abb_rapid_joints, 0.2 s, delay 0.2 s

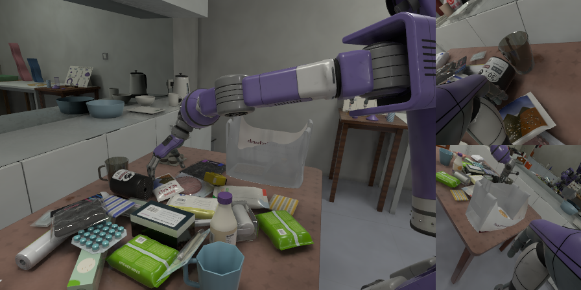R joints 89 68 -45 81 111 -91 -55, 482 -364 303, -5 2 -100, 36 93 0, 31, tips 15 15 124, 15 79 125, 6 43 74, -10 40 66. L joints 96 48 -93 52 60 -71 107, 581 491 71, 8 -14 -99, 1 -99 14, 96, tips 15 12 123, 21 -106 124, 4 -106 125, -13 -107 122. Torso joints 445. Base. Camera -292 747 465, 84 -44 -31, -45 -89 4
T_ROB_R: MoveAbsJ [88.8,68.4,-45.1,81.0,110.6,-91.5,-55.1], vmax, fine, tool0;
T_ROB_R: g_MoveTo 31.4;
T_ROB_R: Set_thumb [14.9,14.6,124.2];
T_ROB_R: Set_index [14.6,78.9,125.4];
T_ROB_R: Set_middle [6.5,43.2,73.9];
T_ROB_R: Set_ring [-9.9,40.3,65.6];
T_ROB_L: MoveAbsJ [96.3,48.0,-92.8,51.8,59.6,-71.0,107.1], vmax, fine, tool0;
T_ROB_L: g_MoveTo 96.0;
T_ROB_L: Set_thumb [15.0,12.2,122.9];
T_ROB_L: Set_index [21.0,-105.9,124.2];
T_ROB_L: Set_middle [3.7,-106.3,125.2];
T_ROB_L: Set_ring [-12.6,-107.0,121.5];
Set_torso [444.9];
Set_base [0.0,0.0,0.0];

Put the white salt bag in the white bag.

T_ROB_R: MoveAbsJ [88.9,68.3,-45.1,81.0,110.6,-91.5,-55.0], vmax, fine, tool0;
T_ROB_R: g_MoveTo 31.6;
T_ROB_R: Set_thumb [14.9,14.4,124.2];
T_ROB_R: Set_index [14.6,79.0,125.5];
T_ROB_R: Set_middle [6.5,43.3,73.7];
T_ROB_R: Set_ring [-9.9,40.3,65.7];
T_ROB_L: MoveAbsJ [91.0,42.3,-91.3,38.8,60.1,-63.6,102.9], vmax, fine, tool0;
T_ROB_L: g_MoveTo 95.7;
T_ROB_L: Set_thumb [15.0,11.4,123.6];
T_ROB_L: Set_index [21.1,-104.9,124.7];
T_ROB_L: Set_middle [3.7,-104.9,125.2];
T_ROB_L: Set_ring [-12.5,-105.2,121.6];
Set_base [-0.1,0.0,0.0];
